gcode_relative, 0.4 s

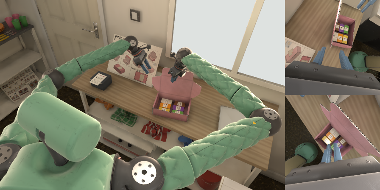R 791 -357 259, 17 19 -97, 74 -68 0, 9. L 896 -193 242, -16 -53 -83, -98 19 7, 45. Base. Camera -230 -281 1136, 70 8 -71, 10 -99 -1

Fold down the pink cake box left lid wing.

T1 G91 G1 X37.7 Y23.9 Z46.8 A-0.1 B-0.1 C26.7 S0.3
T2 G91 G1 X0.2 Y0.3 Z-0.1
